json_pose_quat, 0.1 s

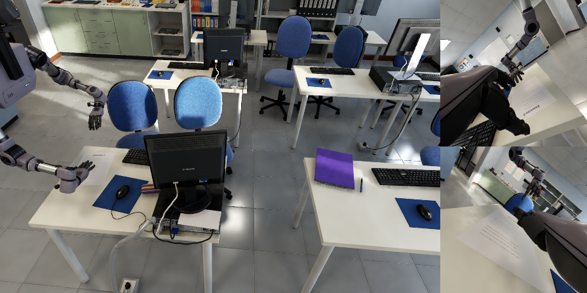R 379 -133 763, -9 40 -91, -21 89 41, 28, tips 55 104 75, 30 140 101, 5 153 102, -20 145 97, -44 120 89. L 287 216 886, 10 -46 -88, -19 86 -47, 83, tips 15 2 125, 25 -96 126, 5 -96 125, -15 -96 122, -38 -94 107. Base. Camera 1368 -1111 1979, -13 76 -64, 98 18 2
{"right": {"position": [0.379, -0.133, 0.763], "rotation": [0.022, 0.110, -0.972, -0.208], "gripper": 0.028, "thumb": [0.055, 0.104, 0.075], "index": [0.030, 0.140, 0.101], "middle": [0.005, 0.153, 0.102], "ring": [-0.020, 0.145, 0.097], "little": [-0.044, 0.120, 0.089]}, "left": {"position": [0.287, 0.216, 0.886], "rotation": [0.026, -0.107, 0.964, -0.241], "gripper": 0.083, "thumb": [0.015, 0.002, 0.125], "index": [0.025, -0.096, 0.126], "middle": [0.005, -0.096, 0.125], "ring": [-0.015, -0.096, 0.122], "little": [-0.038, -0.094, 0.107]}, "base": [0.000, 0.000, 0.000]}

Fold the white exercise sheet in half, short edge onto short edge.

{"right": {"position": [0.380, -0.132, 0.763], "rotation": [0.022, 0.109, -0.972, -0.205], "index": [0.031, 0.143, 0.097], "little": [-0.044, 0.122, 0.085]}, "left": {"position": [0.287, 0.216, 0.887], "rotation": [0.027, -0.107, 0.964, -0.241], "thumb": [0.015, 0.001, 0.125], "little": [-0.038, -0.095, 0.107]}}
